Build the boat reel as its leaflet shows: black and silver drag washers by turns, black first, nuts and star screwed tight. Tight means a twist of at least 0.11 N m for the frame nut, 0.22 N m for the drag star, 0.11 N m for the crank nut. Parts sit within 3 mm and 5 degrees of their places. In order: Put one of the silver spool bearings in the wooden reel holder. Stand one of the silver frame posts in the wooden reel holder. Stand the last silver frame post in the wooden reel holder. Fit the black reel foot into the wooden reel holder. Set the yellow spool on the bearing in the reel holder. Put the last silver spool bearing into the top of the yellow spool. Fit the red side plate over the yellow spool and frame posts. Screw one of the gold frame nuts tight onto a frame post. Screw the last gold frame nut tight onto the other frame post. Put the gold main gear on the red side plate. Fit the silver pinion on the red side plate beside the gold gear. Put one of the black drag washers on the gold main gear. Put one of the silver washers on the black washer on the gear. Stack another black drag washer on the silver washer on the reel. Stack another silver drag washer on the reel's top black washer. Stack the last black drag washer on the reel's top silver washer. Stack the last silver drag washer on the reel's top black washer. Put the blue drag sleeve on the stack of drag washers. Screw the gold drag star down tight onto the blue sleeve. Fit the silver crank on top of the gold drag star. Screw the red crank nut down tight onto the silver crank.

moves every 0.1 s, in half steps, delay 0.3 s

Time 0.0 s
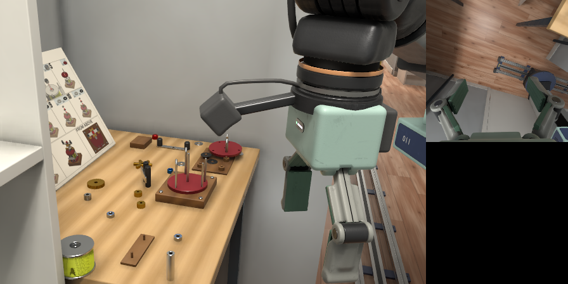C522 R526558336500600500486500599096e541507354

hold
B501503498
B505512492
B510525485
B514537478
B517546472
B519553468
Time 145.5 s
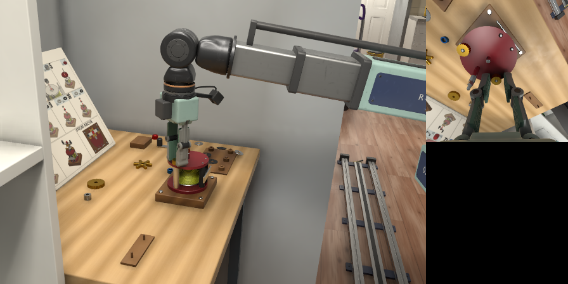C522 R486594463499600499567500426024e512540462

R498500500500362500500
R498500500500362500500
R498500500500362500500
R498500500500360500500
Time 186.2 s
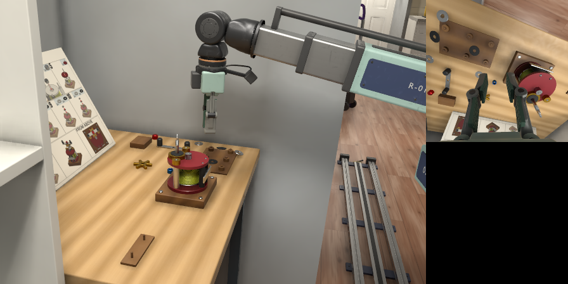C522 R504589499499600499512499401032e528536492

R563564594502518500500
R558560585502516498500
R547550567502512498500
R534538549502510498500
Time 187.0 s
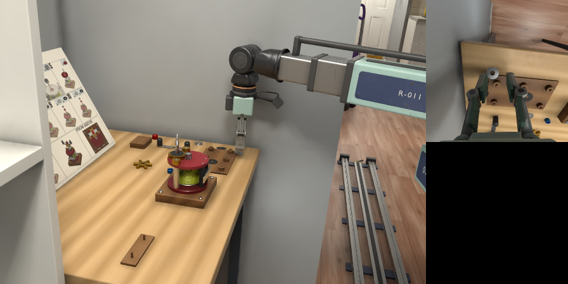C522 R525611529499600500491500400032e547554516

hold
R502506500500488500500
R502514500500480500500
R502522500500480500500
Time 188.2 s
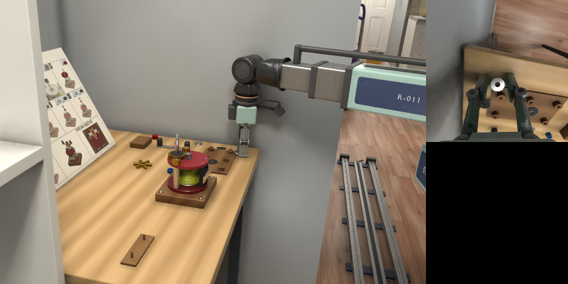C522 R527617531499600500501500400032e548559517

hold
hold
hold
R500502500500500500495
R500500500
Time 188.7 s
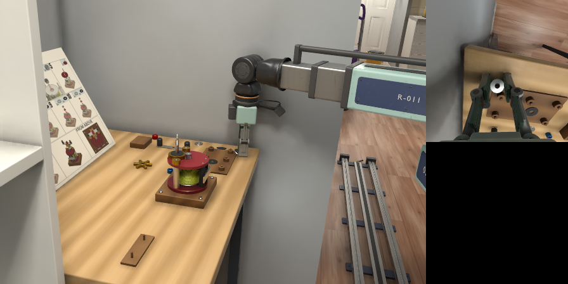C522 R527617531499600500501500400023e548559517

R500498500
R500494498
R500488498
R502482498
R502480498
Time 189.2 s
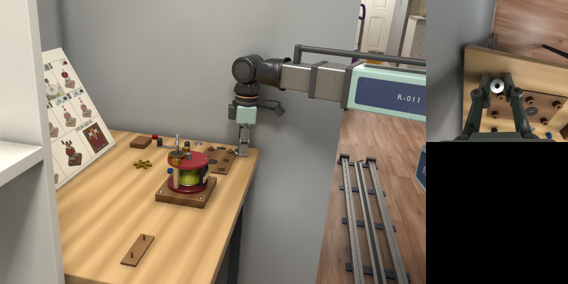C522 R527617531499600500501500400023e548559517

R502484500
hold
hold
hold
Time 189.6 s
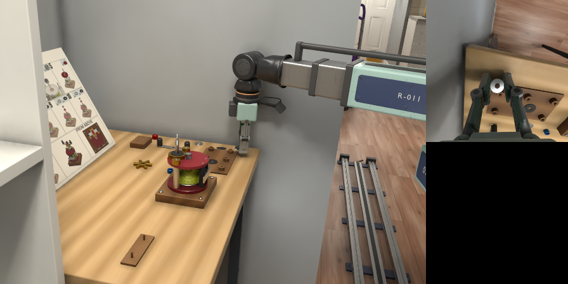C522 R527614530499600500501500400023e549557517

R487484482502494498500
R472466461505484495500
R456446436508474491500
R447436420508466489500
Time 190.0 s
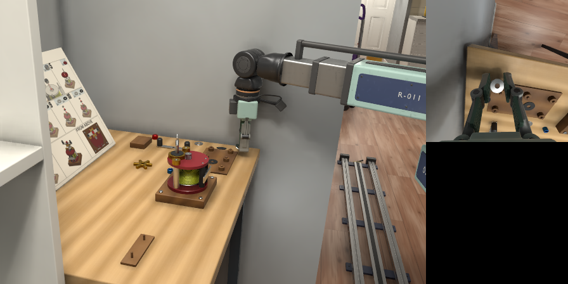C522 R527613530499600500501500400023e549556517

R438430410506460487500
R433430407507456485500
R429430408507454483500
R431432407507452481500
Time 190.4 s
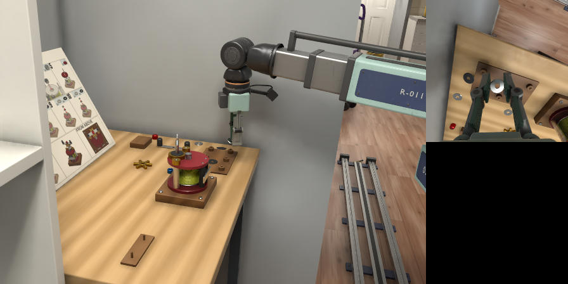C522 R519603519504600505517504402023e541549507

R431434405505452481500
R432436403504452478500
R430440401504454478500
R430444401502456478500
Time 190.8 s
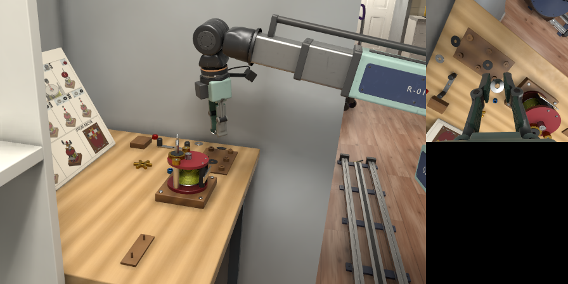C522 R507591503513598512545505411023e526539491

R432454403501460480500
R436468410499464482500
R451494433500474486500
R469512458499484492500
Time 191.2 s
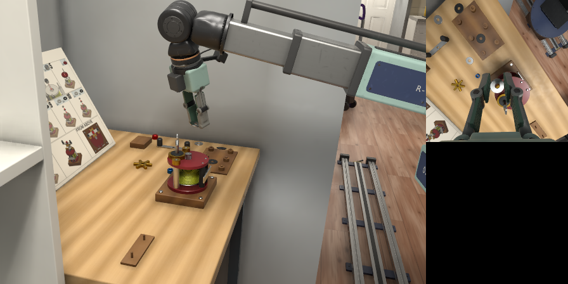C522 R495580485521596519568499427023e509531473

R487518482
hold
hold
hold
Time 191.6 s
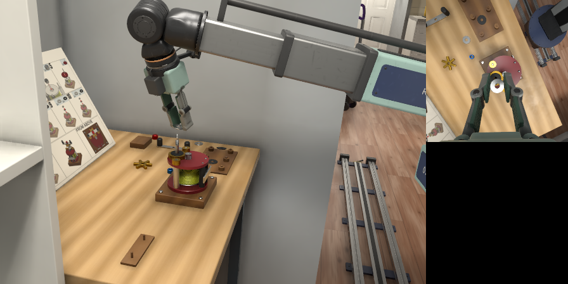C522 R487579474526594522578493438023e497529460

hold
R498504502
R496506501498500500500
R496506501
R498504500
R500506500
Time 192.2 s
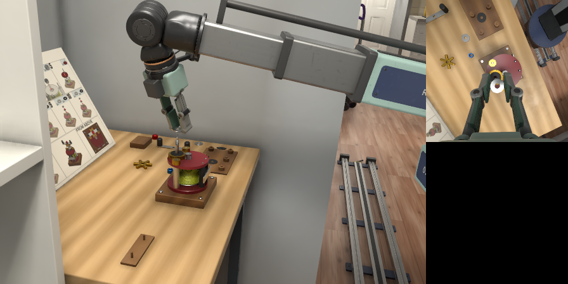C522 R486580474526594522578493438023e496531460

R500510500
R500512502
R500514502
R500514502
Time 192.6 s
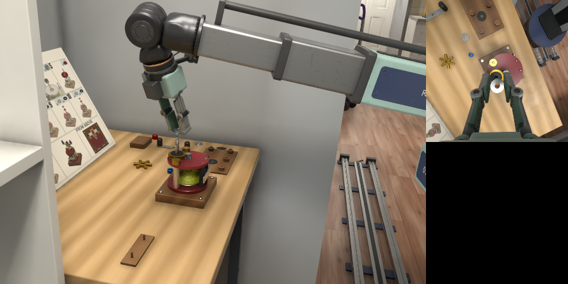C522 R486581474526594521578492438023e496531460

R500514500
R500512500
R500510500
R500508500
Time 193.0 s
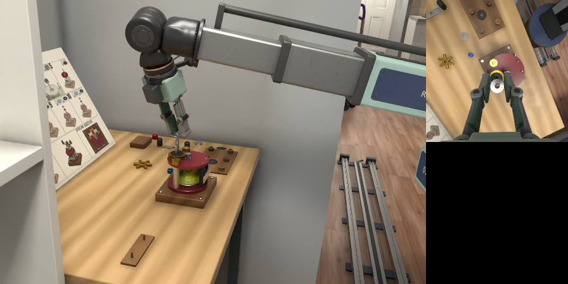C522 R486583474526594521578492438023e496533461

R500506500
R500500500
hold
hold
